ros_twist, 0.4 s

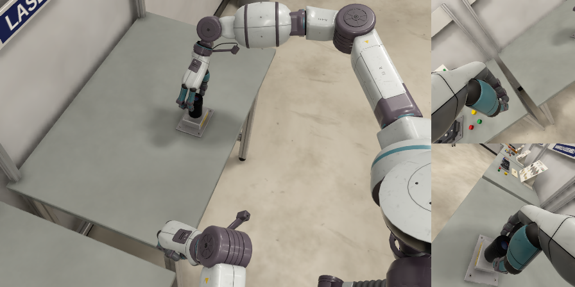R 751 -473 121, 0 0 -100, 31 95 0, 59, tips 21 19 153, 30 97 155, 5 98 154. L 618 111 233, 1 -1 -100, -98 22 -1, 0, tips 21 -51 153, 30 -66 154, 6 -64 154. Camera 479 463 1243, 11 -56 -82, -97 -25 4

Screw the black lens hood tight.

right_twist: {linear: {x: 0.000, y: 0.000, z: 0.000}, angular: {x: 0.00, y: 0.00, z: 0.00}}
right_gripper: {position: 0.050}
right_thumb: {thumb_x: 0.000, thumb_y: 0.012, thumb_z: 0.000}
right_index: {index_x: 0.000, index_y: -0.014, index_z: 0.000}
right_middle: {middle_x: 0.002, middle_y: -0.010, middle_z: 0.000}
left_twist: {linear: {x: 0.000, y: 0.000, z: 0.000}, angular: {x: 0.00, y: 0.00, z: 0.00}}
left_gripper: {position: 0.000}
left_thumb: {thumb_x: 0.000, thumb_y: 0.000, thumb_z: 0.000}
left_index: {index_x: 0.000, index_y: 0.000, index_z: 0.000}
left_middle: {middle_x: 0.000, middle_y: 0.000, middle_z: 0.000}
